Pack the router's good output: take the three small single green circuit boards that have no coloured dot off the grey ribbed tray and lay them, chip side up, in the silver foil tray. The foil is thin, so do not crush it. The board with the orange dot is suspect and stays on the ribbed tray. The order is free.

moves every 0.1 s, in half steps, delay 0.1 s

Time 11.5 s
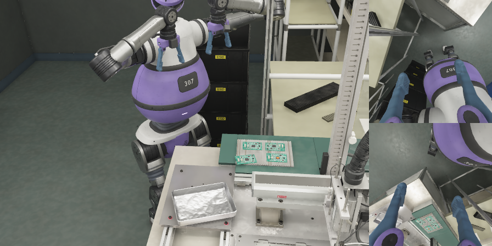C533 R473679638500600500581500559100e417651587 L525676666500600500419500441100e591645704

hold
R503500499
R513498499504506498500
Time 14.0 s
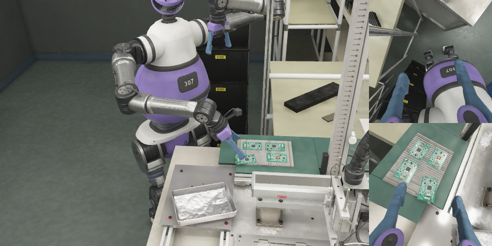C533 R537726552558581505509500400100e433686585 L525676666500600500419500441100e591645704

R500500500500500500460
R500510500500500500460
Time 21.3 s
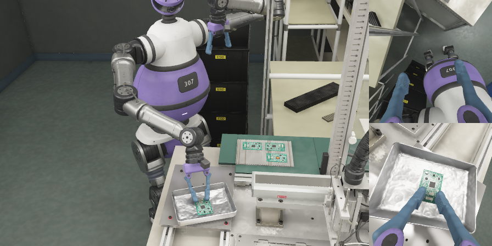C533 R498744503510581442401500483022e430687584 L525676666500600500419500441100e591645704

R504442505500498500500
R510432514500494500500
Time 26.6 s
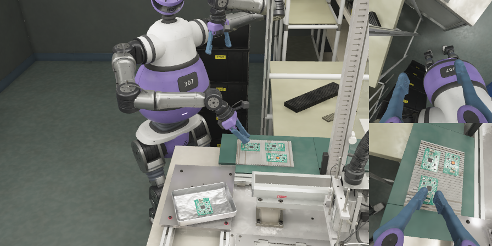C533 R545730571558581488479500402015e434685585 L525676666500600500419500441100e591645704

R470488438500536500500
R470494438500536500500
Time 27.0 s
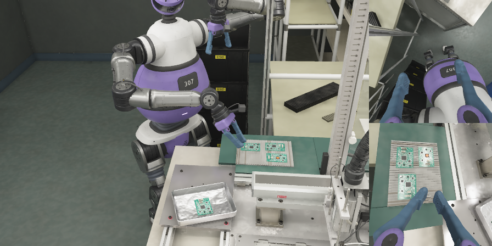C533 R538728556551581472451501413013e430682584 L525676666500600500419500441100e591645704

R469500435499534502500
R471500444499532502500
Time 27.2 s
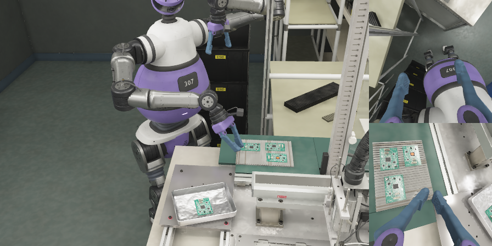C533 R535728551548581467442501418009e430682584 L525676666500600500419500441100e591645704

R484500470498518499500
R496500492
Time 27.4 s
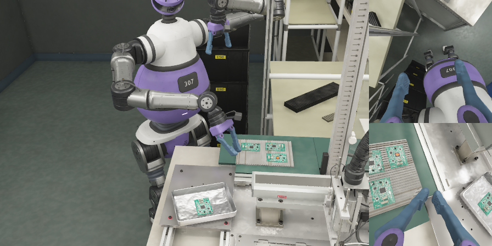C533 R532728545544581461434500425009e430681584 L525676666500600500419500441100e591645704

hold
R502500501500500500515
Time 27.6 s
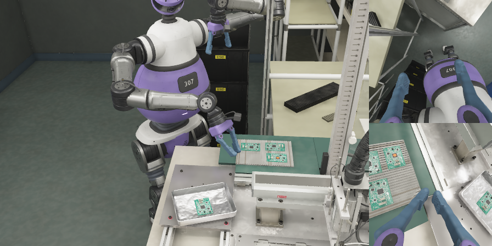C533 R532728545544581461434500425009e429681584 L525676666500600500419500441100e591645704

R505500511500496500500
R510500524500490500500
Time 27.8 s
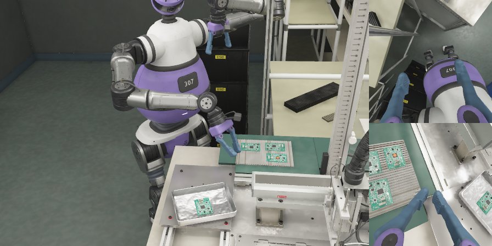C533 R532728545544581461434500425019e430681584 L525676666500600500419500441100e591645704

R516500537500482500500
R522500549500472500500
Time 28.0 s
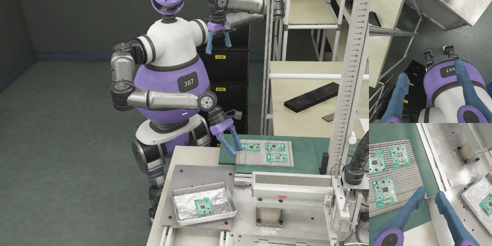C533 R534727548546581463438500422024e429681584 L525676666500600500419500441100e591645704

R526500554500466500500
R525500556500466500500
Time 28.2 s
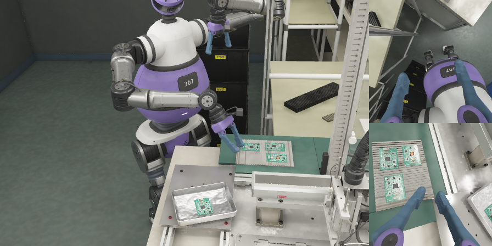C533 R537727556551581470450500413024e430682584 L525676666500600500419500441100e591645704

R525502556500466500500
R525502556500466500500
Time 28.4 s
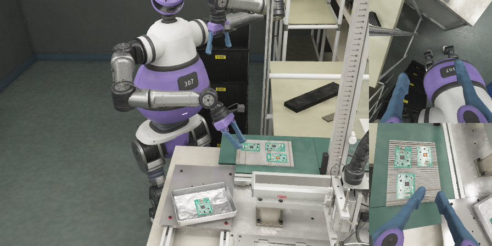C533 R540727562554581477462500408024e430683584 L525676666500600500419500441100e591645704

R523504555500466500500
R522510549502470501500
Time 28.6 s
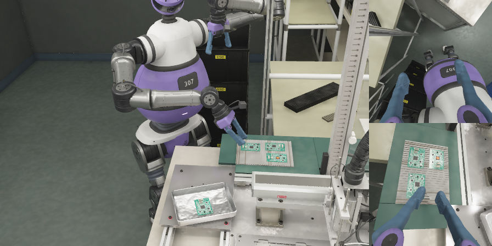C533 R542728568557581484474499403024e431683584 L525676666500600500419500441100e591645704

R515522532502478501500
R507530515500486500500
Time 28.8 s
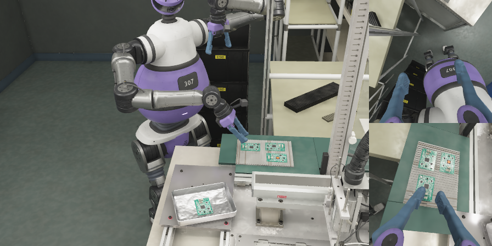C533 R544730572558581490483500402024e433685584 L525676666500600500419500441100e591645704

R501528506
R499518502
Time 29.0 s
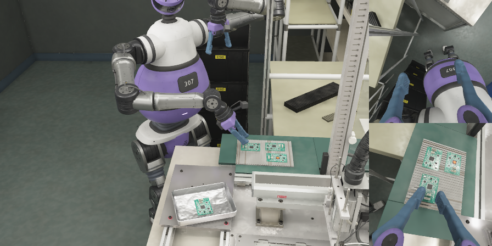C533 R545733572558581491485500401024e433686585 L525676666500600500419500441100e591645704

R500508500
hold
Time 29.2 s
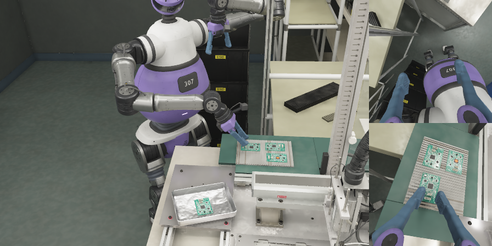C533 R544734573558581491485500401024e433687585 L525676666500600500419500441100e591645704

R500502500
hold
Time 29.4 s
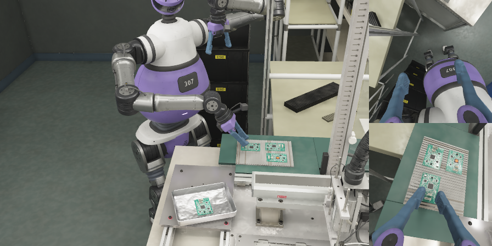C533 R545734573558581491485500401024e433687585 L525676666500600500419500441100e591645704

hold
R500508500
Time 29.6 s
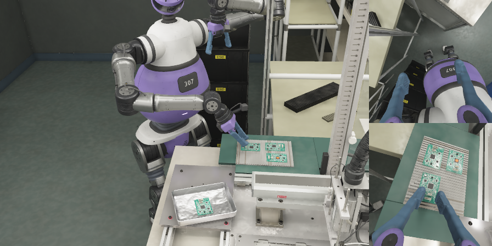C533 R544735573558581491485500401024e433687585 L525676666500600500419500441100e591645704

R502518501
R502524501
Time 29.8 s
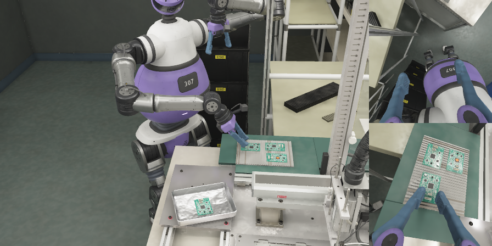C533 R545736573558581491485500401024e433688585 L525676666500600500419500441100e591645704

R500524500
R499520502
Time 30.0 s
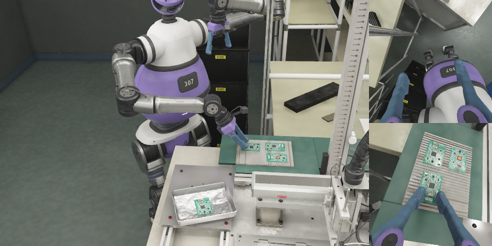C533 R545738573558581491485500401024e433689585 L525676666500600500419500441100e591645704

R499518502
hold
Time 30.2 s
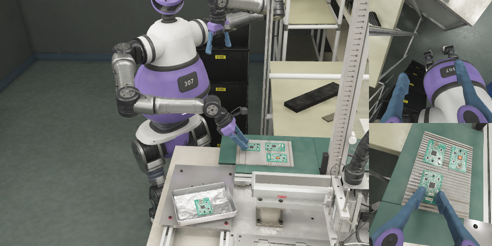C533 R545739573559580491485499401024e433689585 L525676667500600500419500441100e591645704

R499518502
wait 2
R499518502502500501490
R499518502502500501490
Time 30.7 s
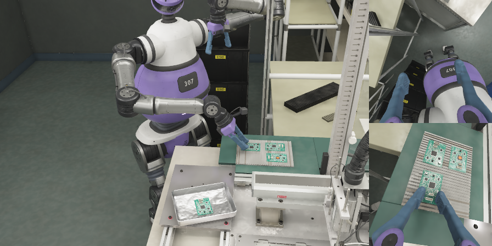C533 R545739573559580491485500401024e433690585 L525676667500600500419500441100e591645704

R499518502501500503490
hold
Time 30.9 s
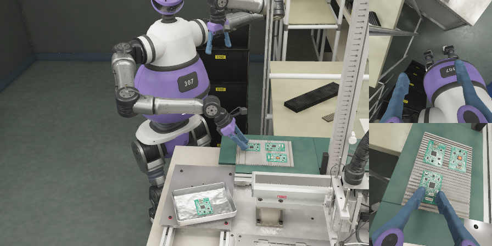C533 R545739573559580491485500401024e432690585 L525676667500600500419500441100e591645704

R499518502501500503492
hold
